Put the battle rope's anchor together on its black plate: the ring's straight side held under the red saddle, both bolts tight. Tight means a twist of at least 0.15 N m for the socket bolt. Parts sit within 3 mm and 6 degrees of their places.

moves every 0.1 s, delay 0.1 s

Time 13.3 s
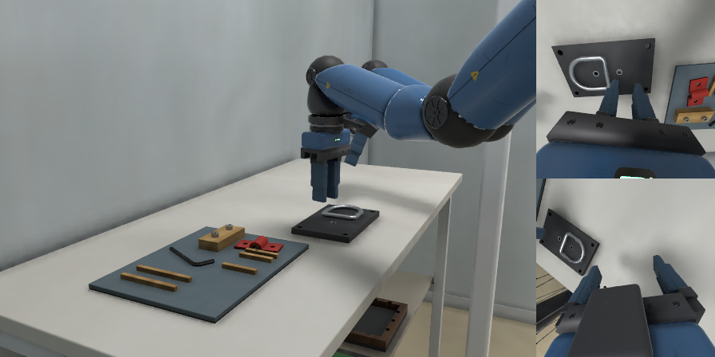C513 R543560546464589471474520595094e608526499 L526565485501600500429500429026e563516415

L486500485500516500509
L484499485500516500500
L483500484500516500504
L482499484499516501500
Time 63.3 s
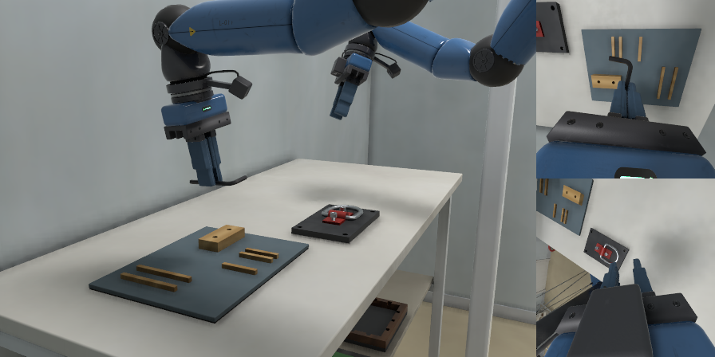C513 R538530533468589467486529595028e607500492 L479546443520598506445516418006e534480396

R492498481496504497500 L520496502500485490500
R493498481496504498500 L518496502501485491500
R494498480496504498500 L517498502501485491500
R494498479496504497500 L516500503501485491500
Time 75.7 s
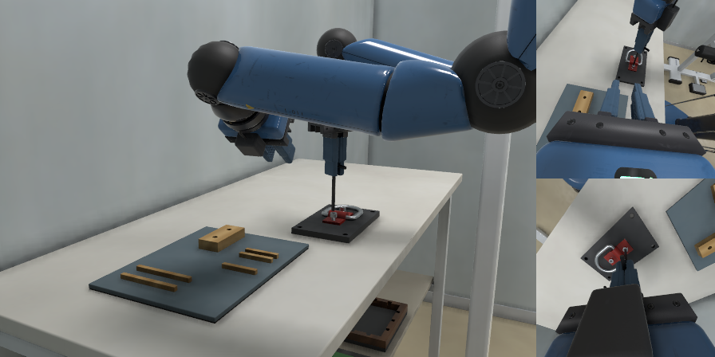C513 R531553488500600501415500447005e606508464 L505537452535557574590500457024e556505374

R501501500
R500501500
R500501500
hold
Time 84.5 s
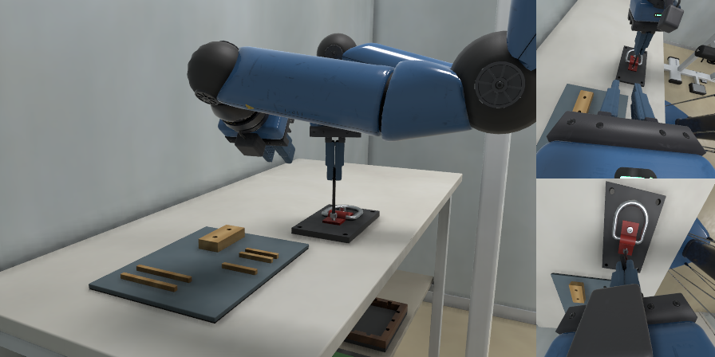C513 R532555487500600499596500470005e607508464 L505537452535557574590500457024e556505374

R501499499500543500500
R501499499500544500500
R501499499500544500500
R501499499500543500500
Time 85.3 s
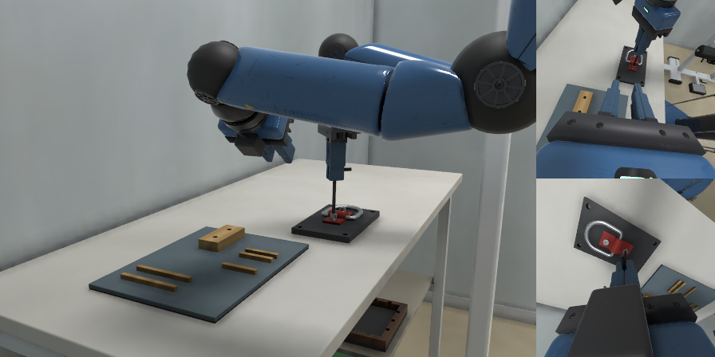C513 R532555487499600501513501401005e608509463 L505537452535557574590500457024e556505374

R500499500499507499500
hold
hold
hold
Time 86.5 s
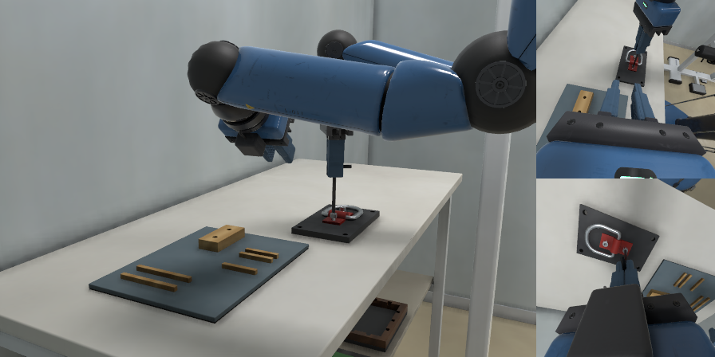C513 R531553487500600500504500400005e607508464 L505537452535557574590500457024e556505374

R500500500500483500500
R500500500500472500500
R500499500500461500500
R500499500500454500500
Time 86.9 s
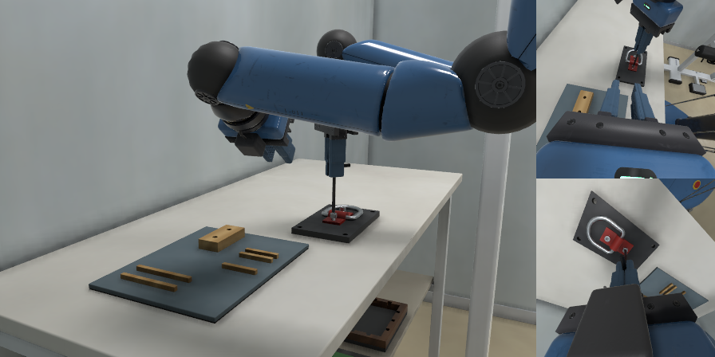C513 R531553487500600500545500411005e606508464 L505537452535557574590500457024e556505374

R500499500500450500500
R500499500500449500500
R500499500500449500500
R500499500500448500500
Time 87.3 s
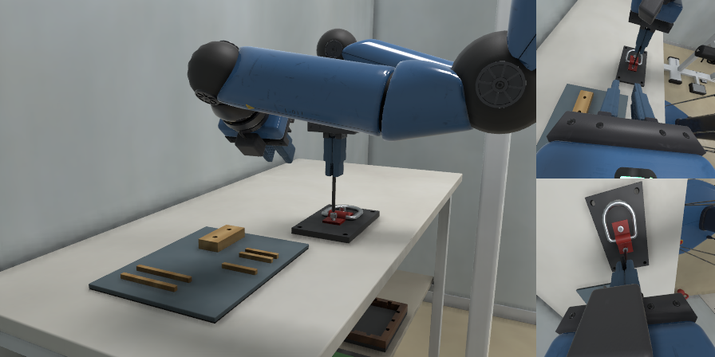C513 R532553487500600500591500459005e606508464 L505537452535557574590500457024e556505374

R500500500500448500500
R501500500500449500500
R501500499500449500500
R500500500500448500500
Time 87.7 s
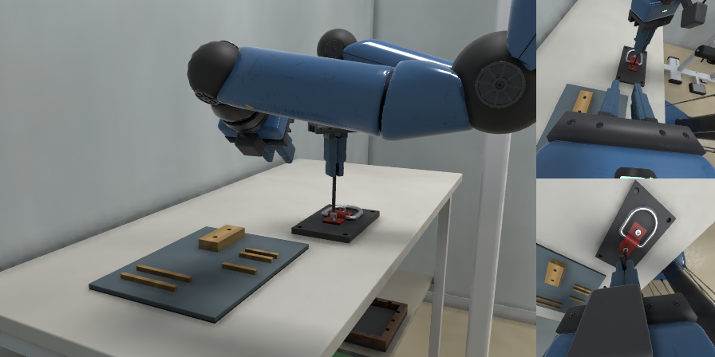C513 R532553487500600500593500536005e607508464 L505537452535557574590500457024e556505374

R500500500500448500500
R500500500500449500500
R501500500500449500500
R501500500500448500500
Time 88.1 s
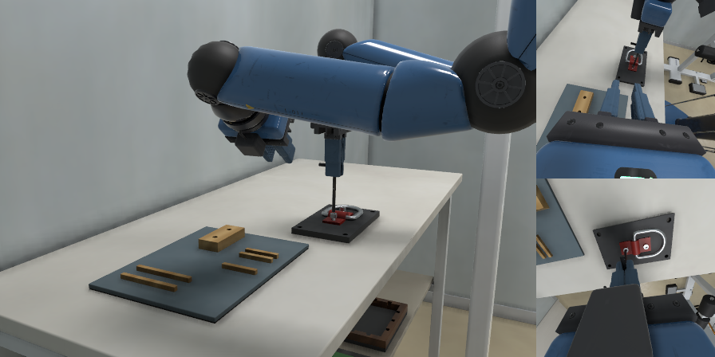C513 R532553488500600500530500595005e607509464 L505537452535557574590500457024e556505374

R501499500500448500500
R500499500500448500500
R499500500500448500500
R500500499501449500500
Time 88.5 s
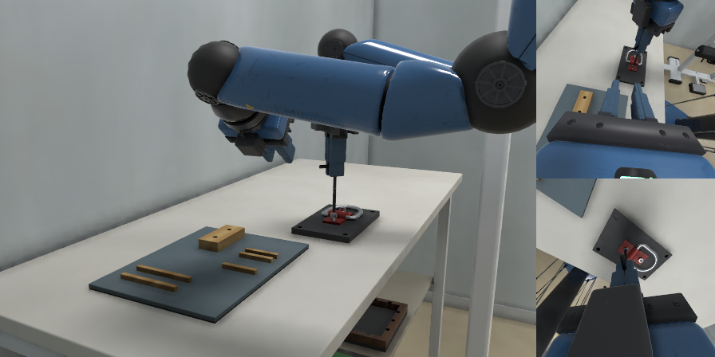C513 R531553488500600500452500588005e607508464 L505537452535557574590500457024e556505374

R500500499501449500500
R501500500500448500500
R501499500500448500500
R501499500500449500500
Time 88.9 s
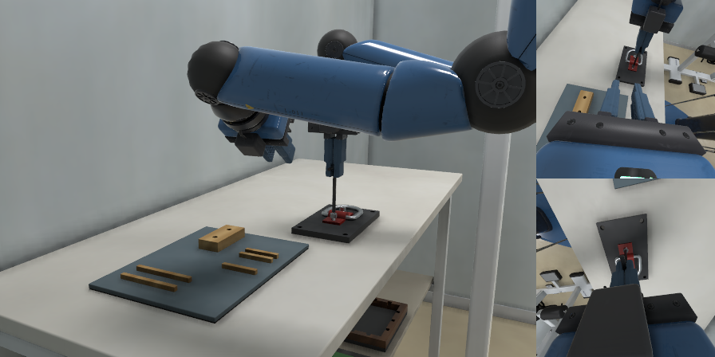C513 R531553488500600500407500536005e607508464 L505537452535557574590500457024e556505374

R500500500500450500500
R500500500500454500500
R500499500500460500500
R500499500500472500500
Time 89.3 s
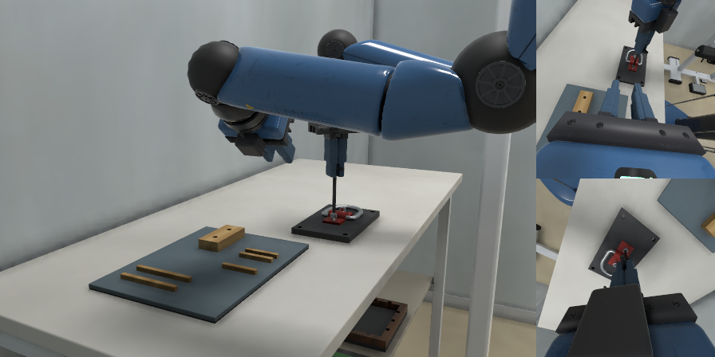C513 R531553487500600500409500458005e607508464 L505537452535557574590500457024e556505374

R500500500500483500500
R500500500500492500500
R500500500
R500501500
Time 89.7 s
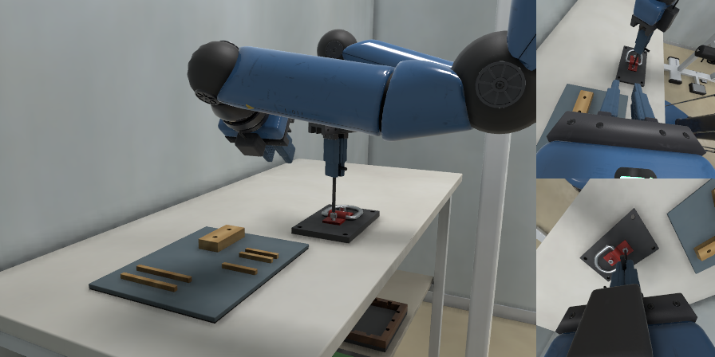C513 R531553487500600500417500444005e607508464 L505537452535557574590500457024e556505374

R500501500500500500500
hold
hold
hold
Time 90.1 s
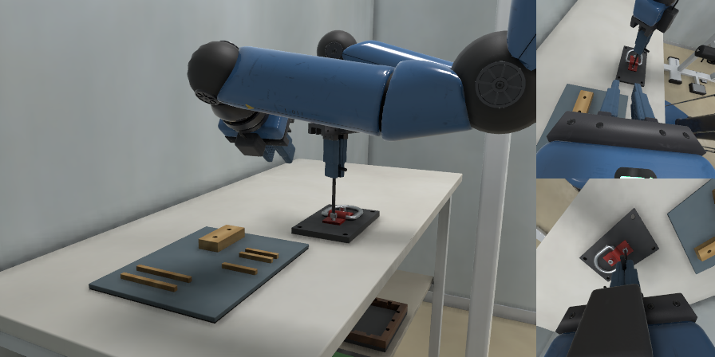C513 R531554487500600500417500444005e607508464 L505537452535557574590500457024e556505374

R500500500
R500501499
R500502499
hold
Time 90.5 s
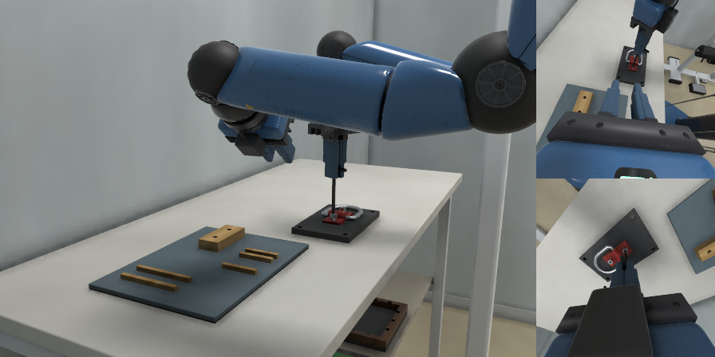C513 R531554487500600500417500444005e607508464 L505537452535557574590500457024e556505374

R501501500
R501502500
hold
R501503500
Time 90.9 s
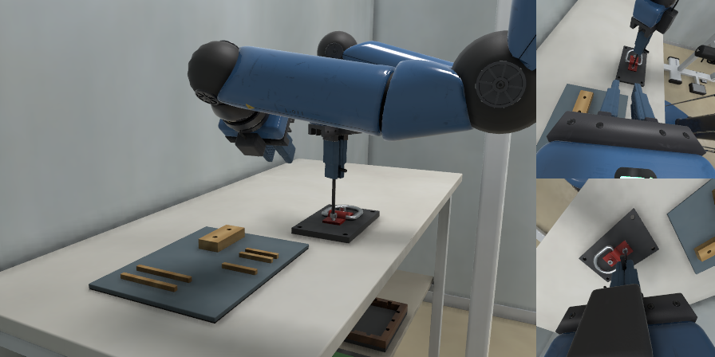C513 R531554487500600500417500444005e607508464 L505537452535557574590500457024e556505374

hold
hold
R501504500
hold
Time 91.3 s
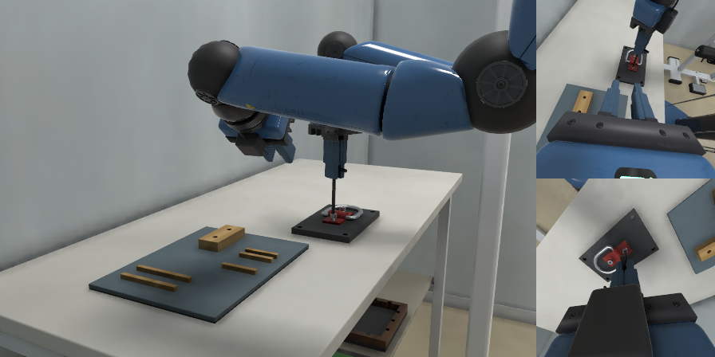C513 R531554487499600500417500444005e607508464 L505537452535557574590500457024e556505374

hold
R501503500
R501502499
R501501499
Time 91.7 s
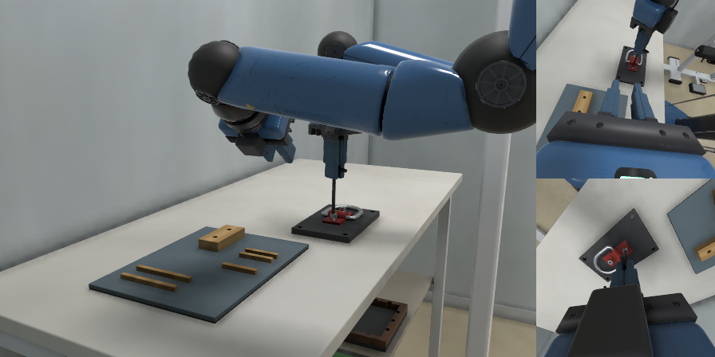C513 R531554487499600501417500444005e607509463 L505537452535557574590500457024e556505374

R501500500
hold
hold
R501500500
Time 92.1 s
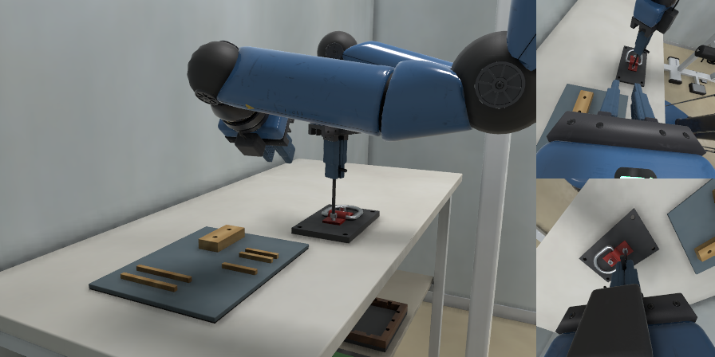C513 R531554487500600500417500444005e607509464 L505537452535557574590500457024e556505374

hold
hold
hold
hold
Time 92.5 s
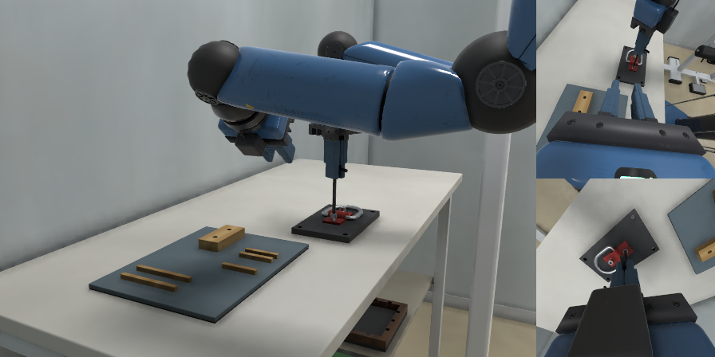C513 R531554487500600500417500444005e607509464 L505537452535557574590500457024e556505374

R500500501
hold
hold
hold
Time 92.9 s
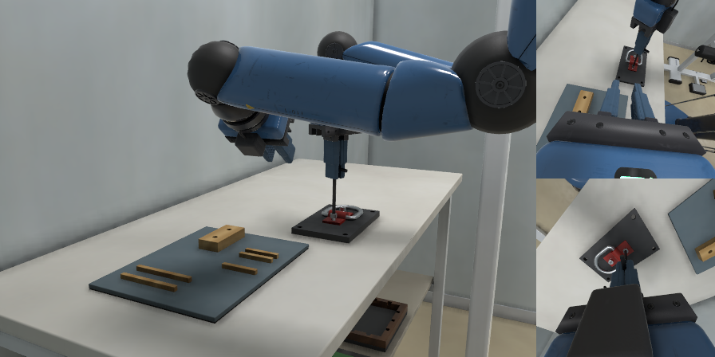C513 R531554487500600500417500444005e607509464 L505537452535557574590500457024e556505374

hold
R500500501
hold
hold
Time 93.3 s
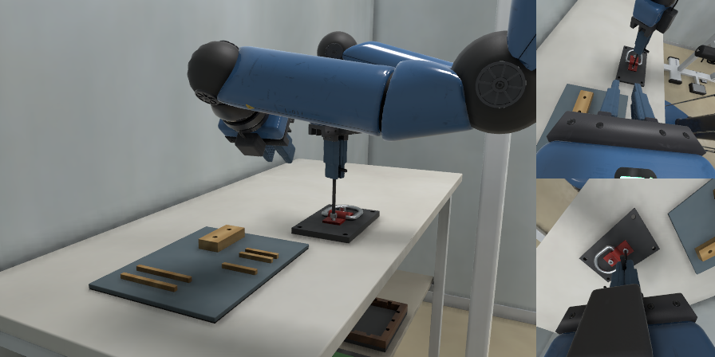C513 R531554487500600500417500444005e607508464 L505537452535557574590500457024e556505374

hold
hold
hold
R500501501
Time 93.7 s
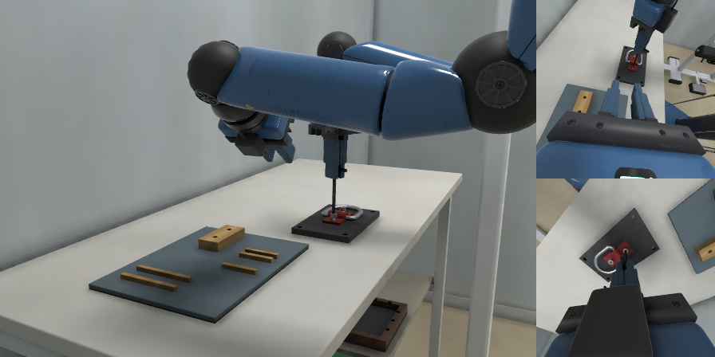C513 R531554487500600500417500444005e607508464 L505537452535557574590500457024e556505374

R500502501
hold
R500503501
hold
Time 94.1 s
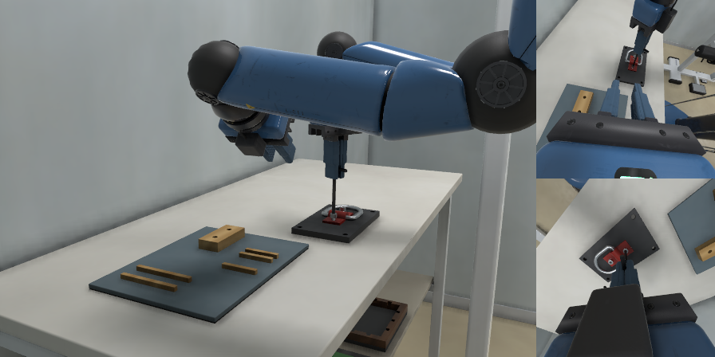C513 R531554487500600500417500444005e607508464 L505537451535557574590500457024e556505374

hold
hold
hold
R500500501501507500500
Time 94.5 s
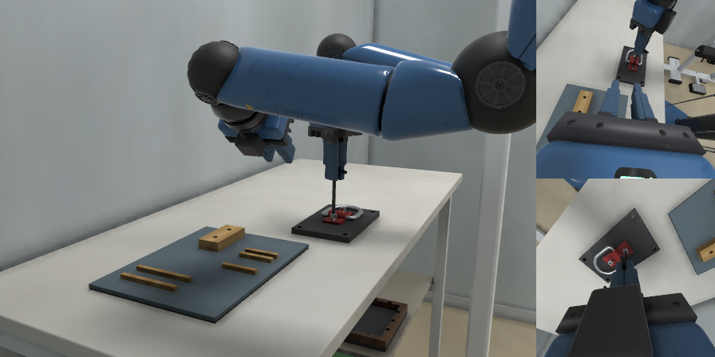C513 R531555487500600500417500444005e607508464 L505537452535557574590500457024e556505374

R500500501501517500500
R500499501501529500500
R500499501501540500500
R500499501501547500500
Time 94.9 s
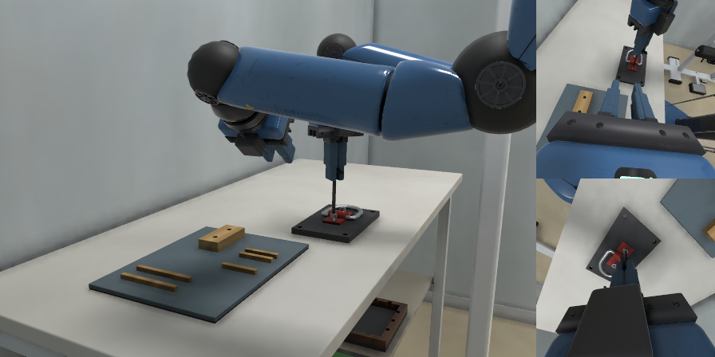C513 R531555488500600500403500475005e607508464 L505537452535557574590500457024e556505374

R499499501501550500500
R499499501501552500500
R500499501501552500500
R500500500501552500500
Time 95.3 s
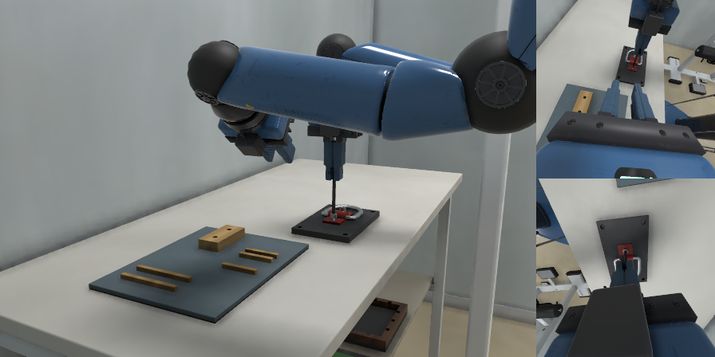C513 R531555488500600500418500558005e607508464 L505537452535557574590500457024e556505374

R500500500501552500500
R500500500501552500500
R500500501500552500500
R500499501500551500500
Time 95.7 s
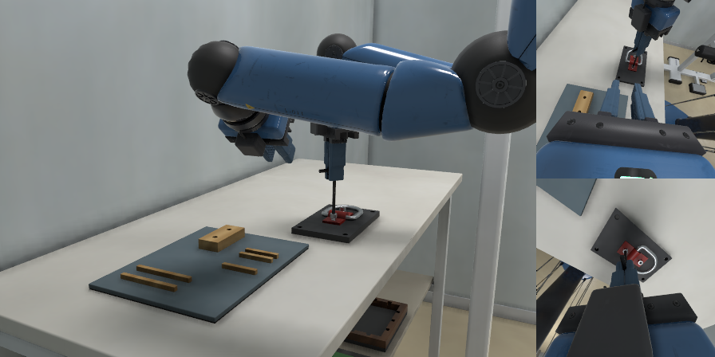C513 R532555488501600500485500599005e607508464 L505537452535557574590500457024e556505374

R500499501500551500500
R500499500501552500500
R499499501501552500500
R500499501501551501500
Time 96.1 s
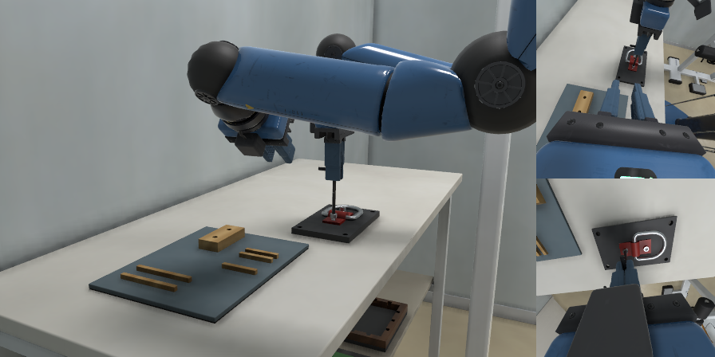C513 R532555488501600499560500580005e606508464 L505537452535557574590500457024e556505374

R500498501501552501500
R500499502500552500500
R500499502500551500500
R500500501501552500500
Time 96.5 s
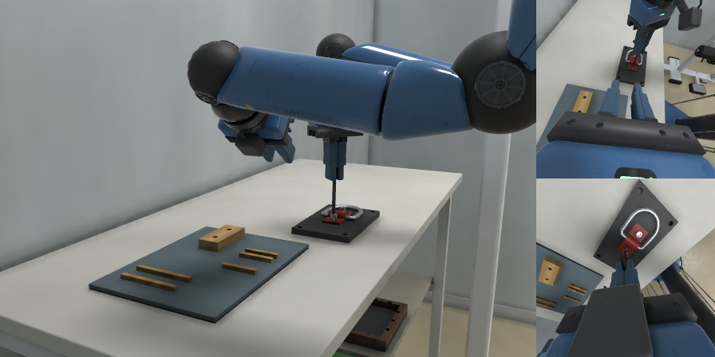C513 R532555488501600498599500513005e606508464 L505537452535557574590500457024e556505374

R500499500502552500500
R500499500502551500500
R500499501501552500500
R501499501500552501500
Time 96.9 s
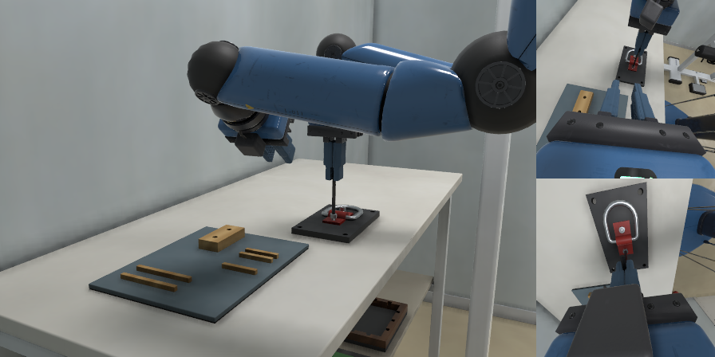C513 R532555487500600499578499438005e606508464 L505537452535557574590500457024e556505374

R502499500501551501500
R501499501501546500500
R500499501501539499500
R500499501501528499500
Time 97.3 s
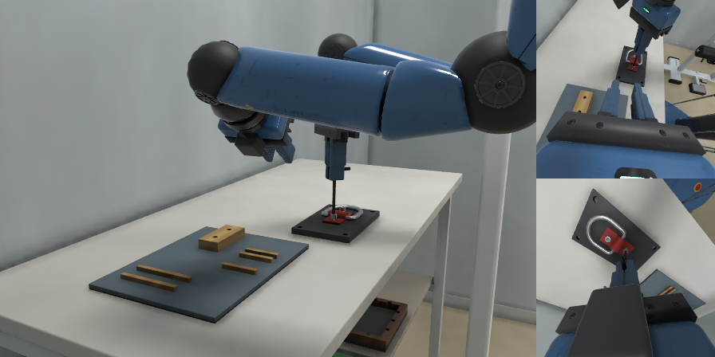C513 R532555487499600499526499403005e607509464 L505537452535557574590500457024e556505374

R501499500501517500500
R501499500501508500500
R500498500
R500497501500500500500
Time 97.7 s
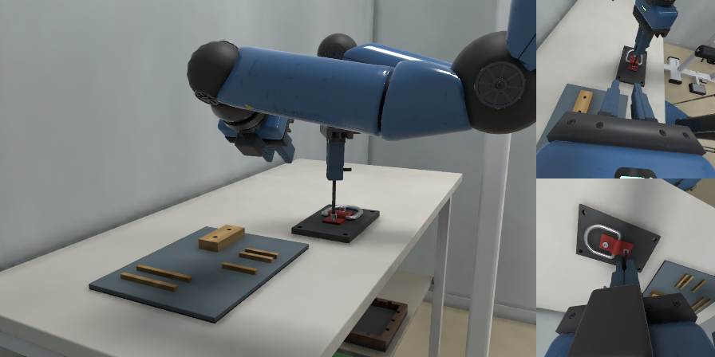C513 R531555487500600500503500400005e607509464 L505537452535557574590500457024e556505374

R500496501
hold
R501498499501499500500
R501498499500492500500
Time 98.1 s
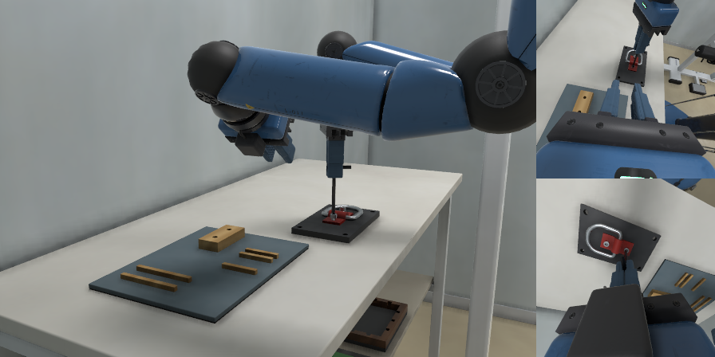C513 R531554487499600500504500400005e607508464 L505537452535557574590500457024e556505374

R501499500500483500500
R500500500500471500500
R500500499500461500500
R500499499500454500500
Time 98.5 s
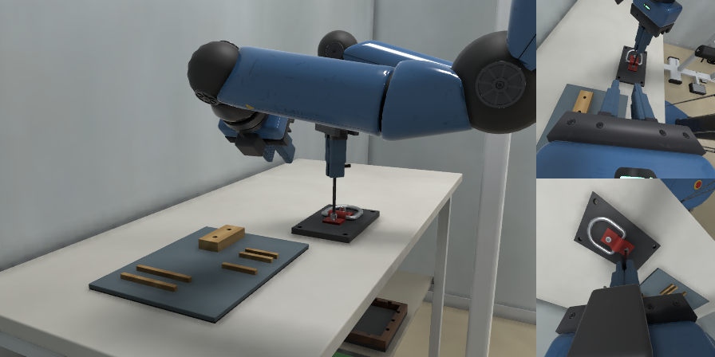C513 R532554487500600500545500411005e607509464 L505537452535557574590500457024e556505374

R500499500500450500500
R500500500500449500500
R500500501500449500500
R500500501500448500500
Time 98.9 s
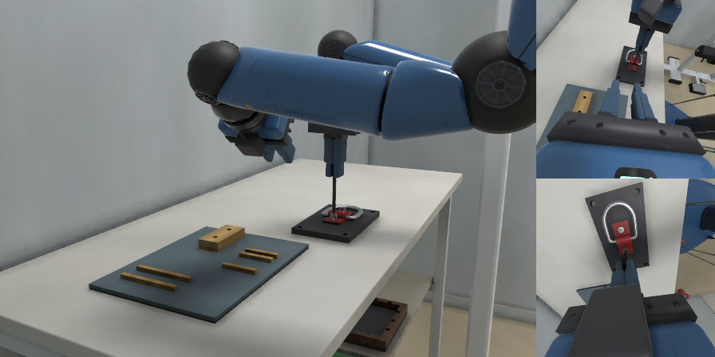C513 R532554487500600500591500459005e607509464 L505537452535557574590500457024e556505374

R500500500500448500500
R500500500500449500500
R500499500500449500500
R500499500500448500500
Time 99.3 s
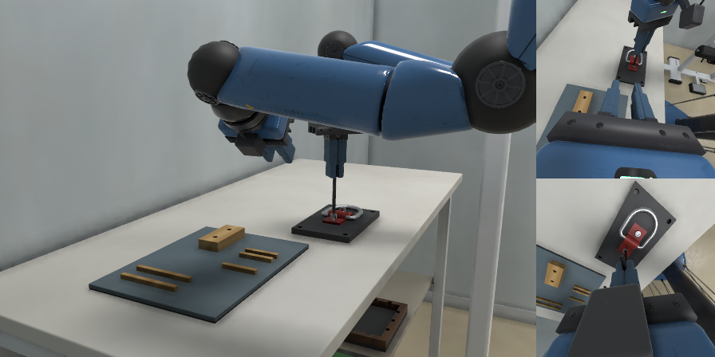C513 R532554488500600499589500545005e607508464 L505537452535557574590500457024e556505374

R500499500500448500500
R500500500500448500500
R500500500500448500500
R501500499501449500500
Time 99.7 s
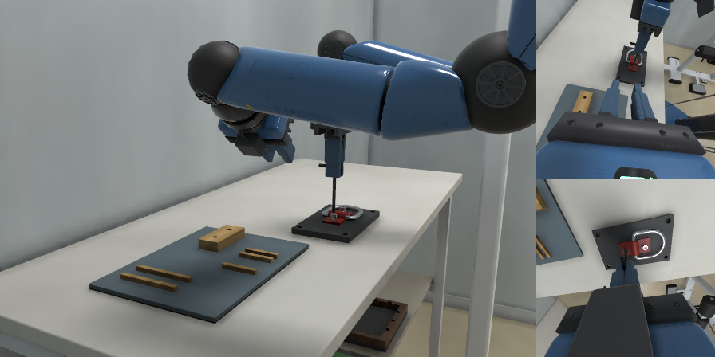C513 R532554488500600499529501596005e607508464 L505537452535557574590500457024e556505374

R501499499501449500500
R500499500500448500500
R500500500500448500500
R501500500500449500500
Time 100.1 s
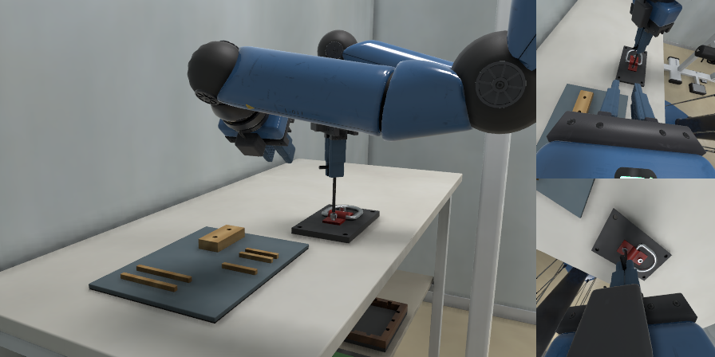C513 R532554488500600500452500588005e607508464 L505537452535557574590500457024e556505374

R501500500500449500500
R500500500500448500500
R500500499501448500500
R500499499501448500500
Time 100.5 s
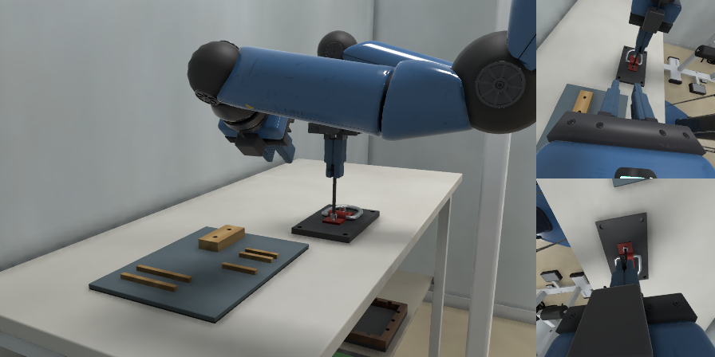C513 R531554488500600501404500527005e607508464 L505537452535557574590500457024e556505374

R500500500500449500500
R500500500500454500500
R500500500500461500500
R501500500500472500500
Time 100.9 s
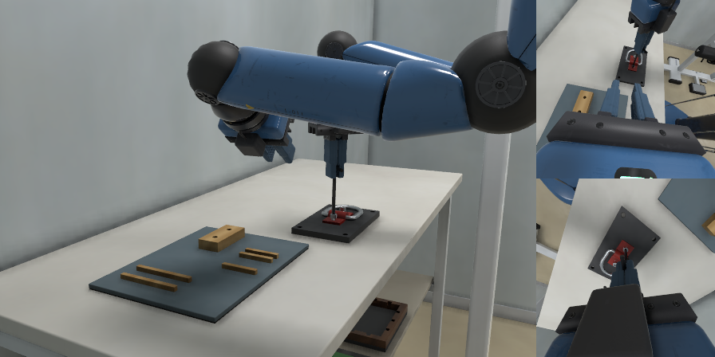C513 R531554488500600501407500464005e607508464 L505537452535557574590500457024e556505374

R501500500500483500500
R500500500500492500500
R500500500
R500501499
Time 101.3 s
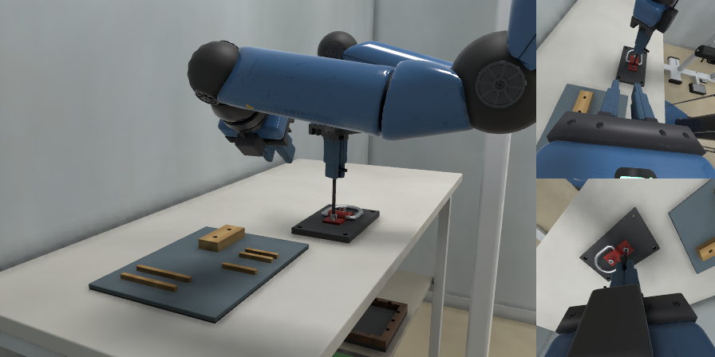C513 R531554488500600501417500444005e607509464 L505537452535557574590500457024e556505374

hold
hold
hold
hold
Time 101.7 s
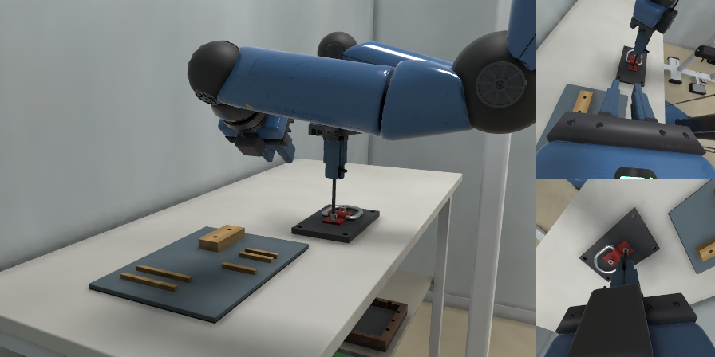C513 R531554487500600501417500444005e607509464 L505537452535557574590500457024e556505374

hold
hold
hold
hold
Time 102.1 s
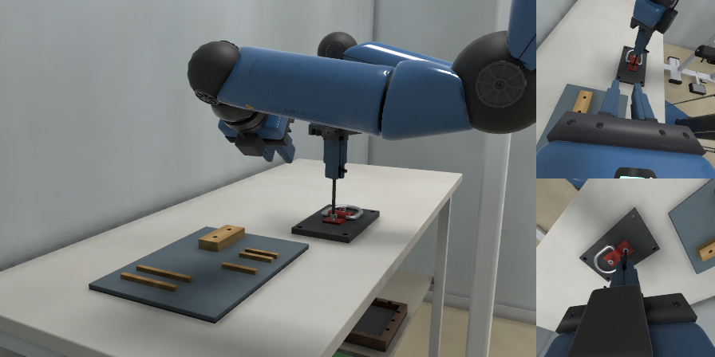C513 R531554487500600501417500444005e607509464 L505537452535557574590500457024e556505374

R501500499
hold
hold
hold
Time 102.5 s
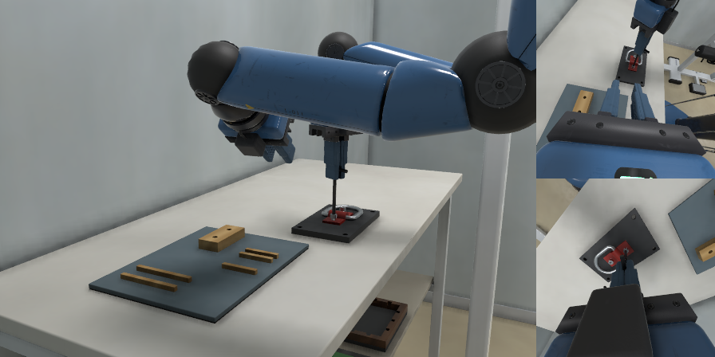C513 R531554487500600501417500444005e607509463 L505537452535557574590500457024e556505374

hold
hold
hold
hold
